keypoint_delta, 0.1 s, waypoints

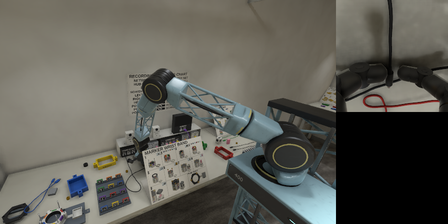R -128 830 920, 5 98 21, -57 -14 81, 13, tips 0 -19 157, 30 121 160, 0 18 160, -30 124 157. Base. Camera 1636, 2 39 92, 100 -5 0

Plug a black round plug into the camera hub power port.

R500500500495499509506502493t500504501i500503497m500493501 B500500500
